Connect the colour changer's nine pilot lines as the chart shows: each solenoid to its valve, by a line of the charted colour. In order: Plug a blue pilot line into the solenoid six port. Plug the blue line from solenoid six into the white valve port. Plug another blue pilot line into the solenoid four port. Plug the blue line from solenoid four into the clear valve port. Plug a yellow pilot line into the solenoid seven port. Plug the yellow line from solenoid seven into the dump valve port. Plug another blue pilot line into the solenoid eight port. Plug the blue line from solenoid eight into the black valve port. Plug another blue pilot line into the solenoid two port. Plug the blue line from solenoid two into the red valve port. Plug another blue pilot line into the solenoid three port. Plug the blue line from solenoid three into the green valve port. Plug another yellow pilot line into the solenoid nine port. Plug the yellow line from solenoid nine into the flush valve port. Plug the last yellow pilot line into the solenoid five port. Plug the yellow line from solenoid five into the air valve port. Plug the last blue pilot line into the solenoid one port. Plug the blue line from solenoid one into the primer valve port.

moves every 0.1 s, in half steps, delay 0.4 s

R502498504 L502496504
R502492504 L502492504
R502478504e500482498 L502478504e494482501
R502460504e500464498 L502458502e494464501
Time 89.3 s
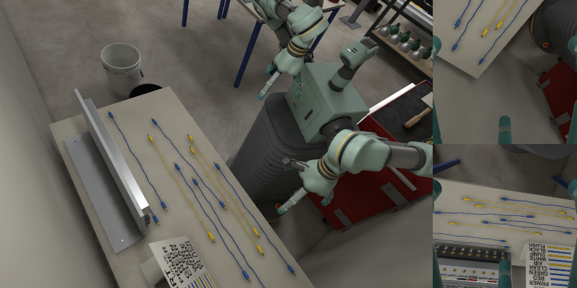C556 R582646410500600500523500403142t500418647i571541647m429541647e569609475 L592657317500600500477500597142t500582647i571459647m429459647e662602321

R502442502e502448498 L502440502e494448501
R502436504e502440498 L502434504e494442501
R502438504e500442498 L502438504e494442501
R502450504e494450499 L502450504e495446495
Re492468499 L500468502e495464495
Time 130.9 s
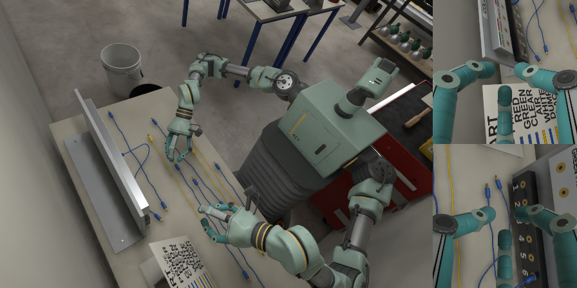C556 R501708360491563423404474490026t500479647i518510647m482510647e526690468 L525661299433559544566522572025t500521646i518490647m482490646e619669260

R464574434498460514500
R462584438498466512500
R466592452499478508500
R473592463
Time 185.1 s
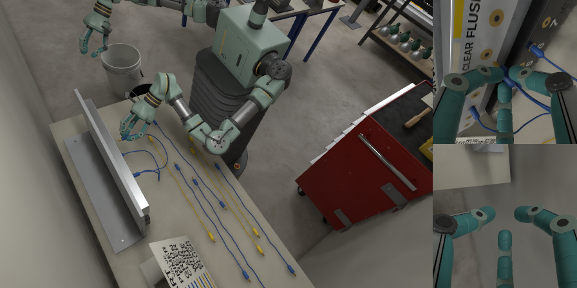C556 R408682459467577446407463504026t500479647i518511647m482511646e445666553 L456706383448565444486558580010t500514646i509495645m487492647e539693377

L497494492503508496500
hold
hold
hold
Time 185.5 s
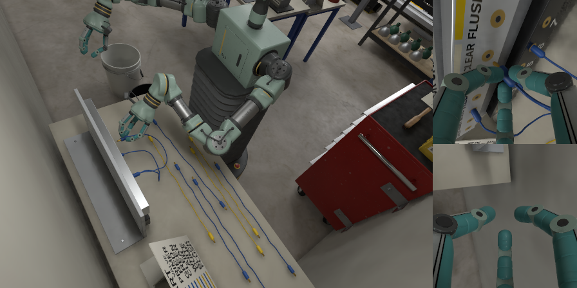C556 R407682459467577446407463504026t500479647i518511647m482511646e445666553 L455706382448567447489556582011t500514646i509495645m486492647e540692375

hold
L498496496m504504498
L491498493
L491498493
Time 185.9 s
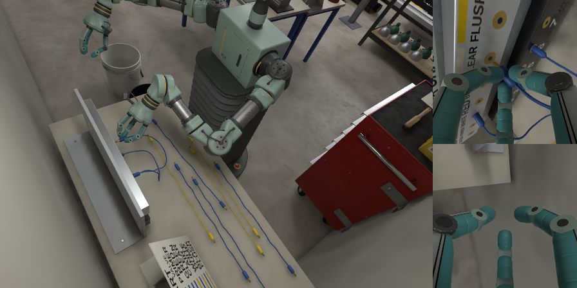C556 R408682459467577446407463504026t500479647i518511647m482511646e445666553 L454706381448569450493555583011t500514646i509495645m486492647e540690375

L495500493
L499500494
L499498494
hold
L500496496
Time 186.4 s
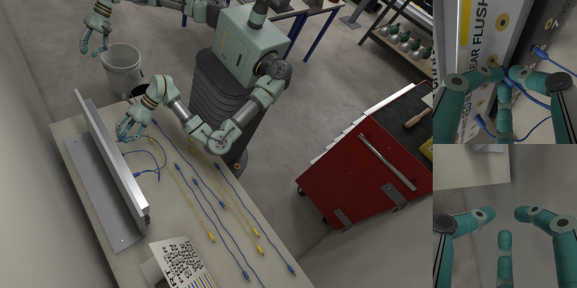C556 R408682459467577446407463504026t500479647i518511647m482511646e445666553 L453706380448569450493555583010t500514646i509495645m487492647e540690375

hold
hold
hold
hold
